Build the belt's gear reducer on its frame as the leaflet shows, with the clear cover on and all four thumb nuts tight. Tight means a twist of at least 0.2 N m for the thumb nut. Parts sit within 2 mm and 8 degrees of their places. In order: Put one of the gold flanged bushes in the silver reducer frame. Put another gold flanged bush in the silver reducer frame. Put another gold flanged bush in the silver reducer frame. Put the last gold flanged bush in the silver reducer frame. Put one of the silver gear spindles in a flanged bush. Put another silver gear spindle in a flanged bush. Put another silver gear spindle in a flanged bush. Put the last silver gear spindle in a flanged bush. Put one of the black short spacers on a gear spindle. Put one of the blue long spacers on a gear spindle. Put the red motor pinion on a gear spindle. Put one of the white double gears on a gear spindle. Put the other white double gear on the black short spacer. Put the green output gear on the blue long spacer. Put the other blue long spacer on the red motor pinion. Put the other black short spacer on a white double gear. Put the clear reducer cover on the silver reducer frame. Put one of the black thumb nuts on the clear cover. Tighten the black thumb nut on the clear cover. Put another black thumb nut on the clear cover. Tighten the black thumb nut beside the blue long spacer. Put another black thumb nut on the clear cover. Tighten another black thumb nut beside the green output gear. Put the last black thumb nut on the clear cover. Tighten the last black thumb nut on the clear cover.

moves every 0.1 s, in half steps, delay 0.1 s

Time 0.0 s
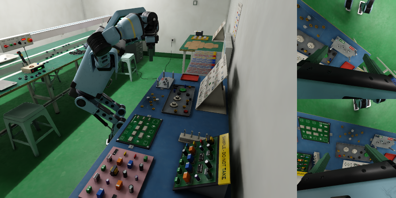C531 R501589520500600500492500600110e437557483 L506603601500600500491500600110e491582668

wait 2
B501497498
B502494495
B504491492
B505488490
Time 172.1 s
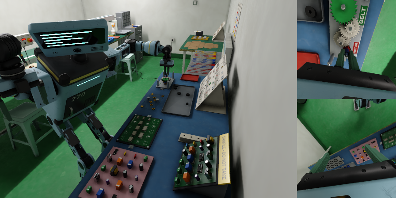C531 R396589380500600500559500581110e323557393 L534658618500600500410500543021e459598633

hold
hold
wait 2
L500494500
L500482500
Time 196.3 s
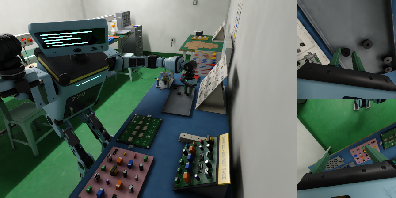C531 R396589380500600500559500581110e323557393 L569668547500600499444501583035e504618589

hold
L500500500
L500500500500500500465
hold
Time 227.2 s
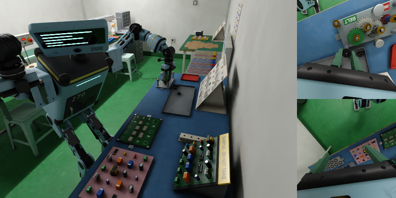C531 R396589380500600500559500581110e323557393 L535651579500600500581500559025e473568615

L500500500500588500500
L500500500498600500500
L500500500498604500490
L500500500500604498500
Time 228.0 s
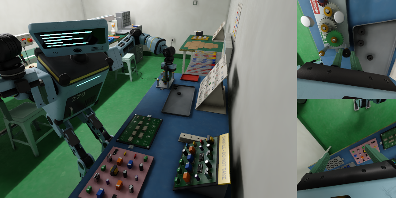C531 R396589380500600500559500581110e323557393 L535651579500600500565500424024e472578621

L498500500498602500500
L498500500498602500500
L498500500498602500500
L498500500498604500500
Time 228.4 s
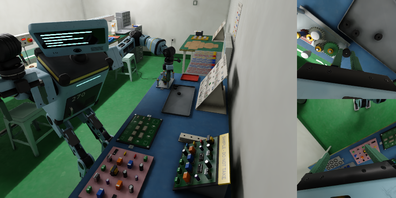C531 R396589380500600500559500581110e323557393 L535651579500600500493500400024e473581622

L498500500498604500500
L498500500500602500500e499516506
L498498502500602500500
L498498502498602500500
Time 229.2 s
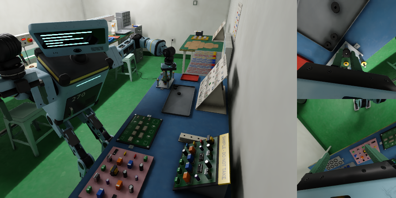C531 R396589380500600500559500581110e323557393 L535651579500600500400500506024e473586623

L500498502500602498500
L500498502500602498500
L500498502498604500500e498510504
L500498502498604500500
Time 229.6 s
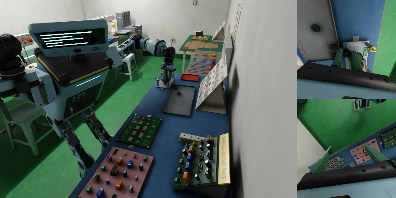C531 R396589380500600500559500581110e323557393 L535651579500600500434500575024e473588624

L500498502500602498500
L500498502500602498500
L500498502498598498500
L502498500498572500500
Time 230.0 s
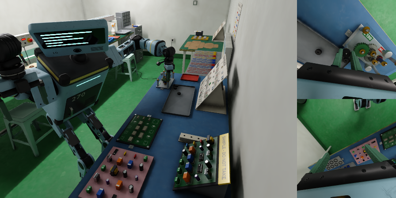C531 R396589380500600500559500581110e323557393 L535651579500600500504500600024e472589624

L502498500500544500500
L502498500500522500500
hold
hold
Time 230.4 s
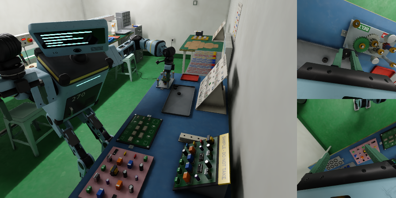C531 R396589380500600500559500581110e323557393 L535651579500600500525500597024e473589624

L500498500500486500514
L500498500500466500512
L500500500500434500500e498502502
L500502500500408500500
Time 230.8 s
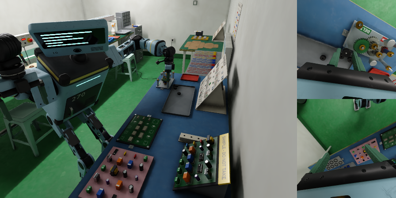C531 R396589380500600500559500581110e323557393 L535651579500600500498500600036e473589624

L500502500500396500500
L500500500500392500500
L500500500500392500500
L500500500500392500500
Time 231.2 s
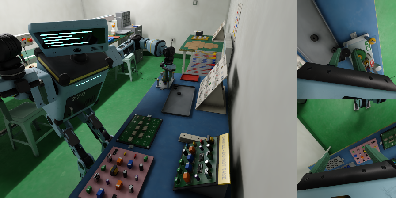C531 R396589380500600500559500581110e323557393 L535651579500600500427500568036e472587624

L500500500500392500500
L500500500500392500500e498498500
L500500500500392500500
L500500500500392502500
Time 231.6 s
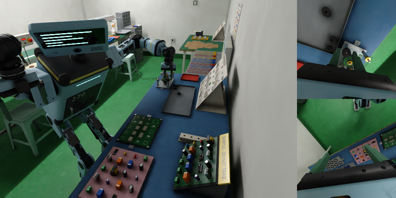C531 R396589380500600500559500581110e323557393 L535651579500600500400500493036e472586624

L500500500500392502500
L500500500500394500500
L500500500500394500500
L500500500500398500500
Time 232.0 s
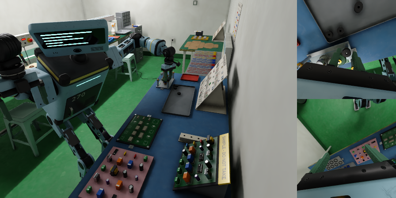C531 R396589380500600500559500581110e323557393 L535651579500600499436500423036e472583623

L500500500500424500500e498496500
L500498500500456500464
L500500500500492500500
L500500500500522500500
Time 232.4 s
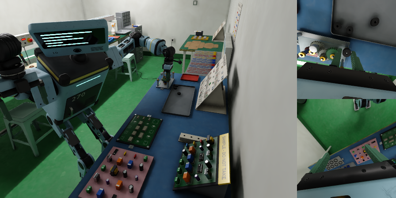C531 R396589380500600500559500581110e323557393 L535651579500600499468499405025e472583623

L500500500500554500500
L500500500500576500500
L500500500500584500500
L500500500500586498500
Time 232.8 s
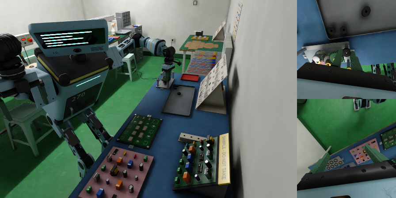C531 R396589380500600500559500581110e323557393 L535651579500600500426499433024e472584623

L500500500500586498500
L500500500500584498500
L500500500500584500500
L500500500500584500500
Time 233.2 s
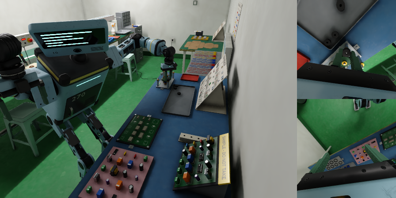C531 R396589380500600500559500581110e323557393 L535651579500600500400500491024e472586623

L500500500500582500500
L500500500500580498500
L500500500498574498500e498510504
L500500500498566500500
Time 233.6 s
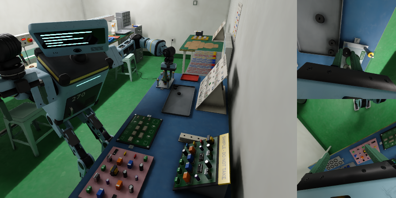C531 R396589380500600500559500581110e323557393 L535651579500600500412500548024e473587624

L498500498500558500500
L498500500500554498500
L498500500498552500500
L498500500498548500500
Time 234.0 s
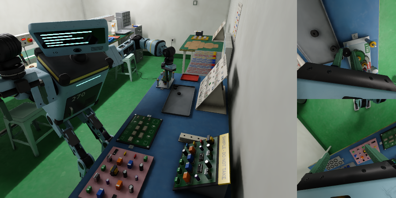C531 R396589380500600500559500581110e323557393 L535651579500600500439500579024e473588624

L500500500500486500500
hold
hold
hold
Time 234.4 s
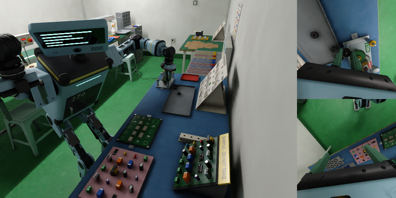C531 R396589380500600500559500581110e323557393 L535651579500600500435500576024e473588624

hold
L500500500500508500500
L500500500500520500500
L500500500500530500500
L500500500500530500500
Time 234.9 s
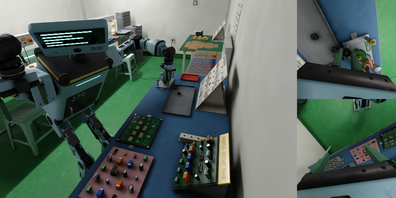C531 R396589380500600500559500581110e323557393 L535651579500600500444500583024e473588624

L500500500500520500500
hold
hold
hold
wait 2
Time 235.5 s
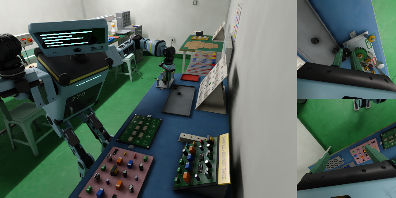C531 R396589380500600500559500581110e323557393 L535651579500600500450500587024e473588624

L498502500
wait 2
L498502500500512500500
L498502500500522500500
L498502500500518500500
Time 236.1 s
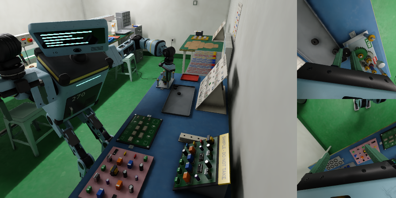C531 R396589380500600500559500581110e323557393 L535651579500600500456500590024e473588624

hold
hold
L498502500500504500515
L498502500500504500508
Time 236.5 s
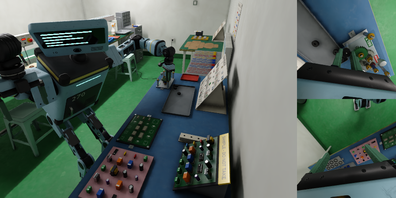C531 R396589380500600500559500581110e323557393 L535651579501600500459500591031e472588624

L500500502
hold
L500498500
L500490500
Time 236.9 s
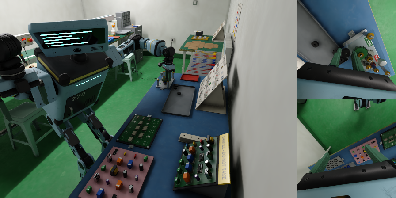C531 R396589380500600500559500581110e323557393 L535651579501600500460500592032e472588624

L502478498
L507462491500498500500
L514452480500496500500
L525466467500492500500
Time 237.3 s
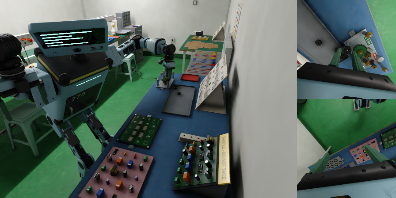C531 R396589380500600500559500581110e323557393 L536644577501600500459500591032e474590623

L532488456500488500500
L537500452500486500505e569634450
L542502443500482500500e573630426
L547500433500480500500e571584412
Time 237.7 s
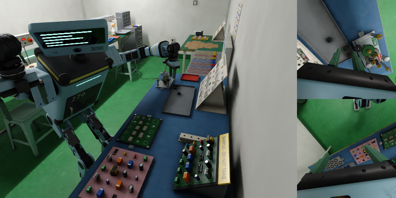C531 R396589380500600500559500581110e323557393 L544642567500600499449501586037e488614613

L545508429502482500500e558536421
L541526435502484500500e540510441
L533548452502488500500e521502468
L520568476500494498500e503506494
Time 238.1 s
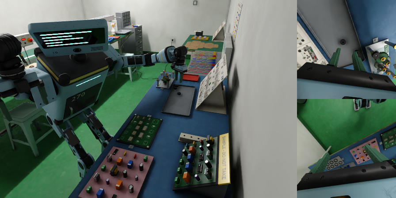C531 R396589380500600500559500581110e323557393 L553648554500600501439499579037e498619600

L507570493500498498503e491514509
L500558500e491510511
L500540500498500500495
L500524500
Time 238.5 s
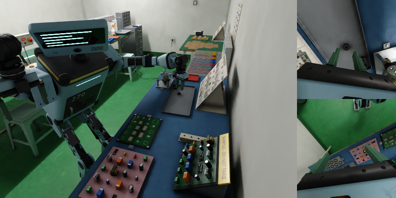C531 R396589380500600500559500581110e323557393 L554660553500600500438500579034e496621601

L500512500
hold
hold
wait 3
L500506500
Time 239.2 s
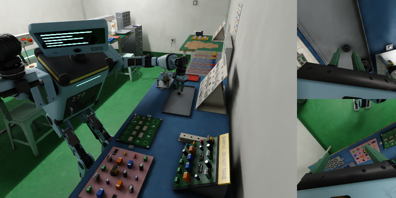C531 R396589380500600500559500581110e323557393 L554662553500600500438500579034e496621602

L498514498500502500500
L498524498
L498530498500502500500
L500526498
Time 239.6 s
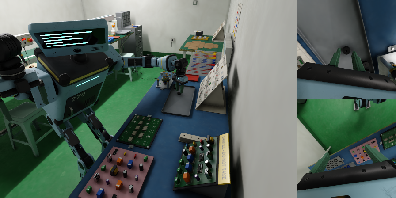C531 R396589380500600500559500581110e323557393 L553666553500600500439500579034e495623602

L500518498
L500510500
hold
hold
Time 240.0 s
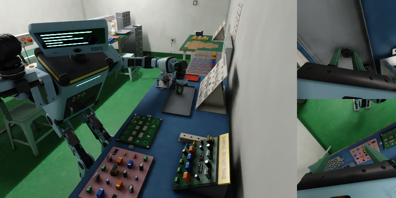C531 R396589380500600500559500581110e323557393 L554669553500600500439500579034e495623602

L500500500500500500466
hold
hold
hold
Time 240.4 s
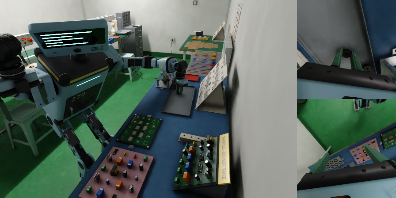C531 R396589380500600500559500581110e323557393 L554669553500600500439500579025e495623602

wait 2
L500488500
L500476500
L500454500
L500436502
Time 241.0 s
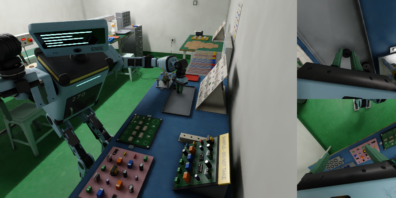C531 R396589380500600500559500581110e323557393 L554663553500600500439500579025e496622602

L499416506
L496408515502500500500
L486418542502490500500e489460525
L479440569500480500500e469454552
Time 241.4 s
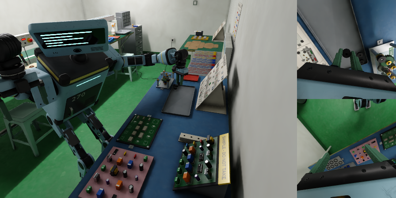C531 R396589380500600500559500581110e323557393 L552645557500600501437500578025e496616603

L473468587498476500500
L470492596500476502500
L468500600500474502500
L468500600500474500500
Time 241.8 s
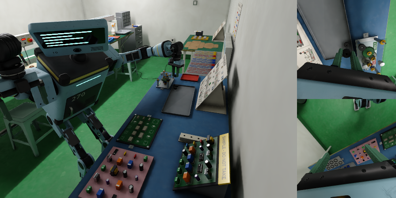C531 R396589380500600500559500581110e323557393 L546641577500600500423500564025e483605618

L470498600500474500500
L470498598500474500500
L470500598500472500500
L468500600500472500500
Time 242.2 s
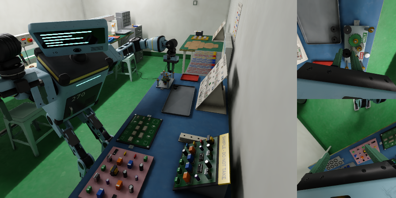C531 R396589380500600500559500581110e323557393 L539641599500600500412500548025e467591628

L468500600500474500500
L470500598500476500500e448478518
L474504593500476500500
L475510583500476500500
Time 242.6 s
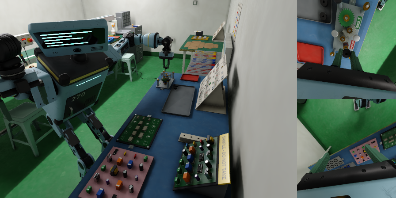C531 R396589380500600500559500581110e323557393 L532641620500600500405501530025e455585632

L482520560502484500500
L489526533
L495522513500498500500
L500514504
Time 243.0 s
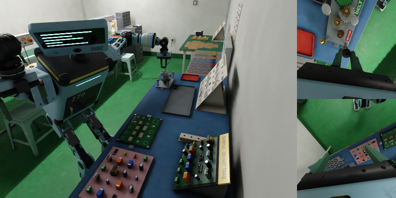C531 R396589380500600500559500581110e323557393 L529646629501600500403501522025e452584633

hold
L500502500
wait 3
L502502500
L502504500
